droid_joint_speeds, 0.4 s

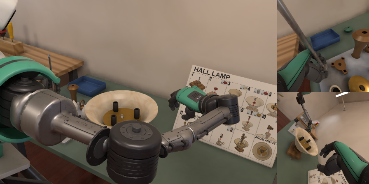R joints 84 83 -83 85 160 -69 -109, 491 -340 993, 34 47 -81, 0 87 50, 28, tips 15 25 124, 24 68 125, 6 69 125, -10 40 66, -21 39 60. L joints 0 60 -2 88 76 -40 8, 494 442 753, 6 -33 -94, -98 -17 0, 23, tips 15 -28 124, 24 -65 125, 6 -67 125, -10 -40 65, -21 -39 59. Torso joints 239. Base. Camera -200 -813 1504, 64 61 -47, 69 -72 1

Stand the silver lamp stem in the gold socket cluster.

[0.00, 0.00, 0.00, 0.00, 0.00, 0.00, 0.00, 0.70, 0.000, 0.000, 0.000, 0.000, 0.000, 0.000, 0.000, 0.000, 0.000, 0.000, 0.000, 0.000, 0.000, 0.000, 0.000, -0.07, 0.07, 0.07, 0.10, -0.01, -0.03, 0.09, 0.93, 0.000, -0.004, -0.001, -0.001, 0.004, 0.000, 0.000, 0.004, -0.001, 0.000, 0.000, -0.006, 0.002, -0.003, -0.003, 0.000, 0.000, 0.000, 0.000]
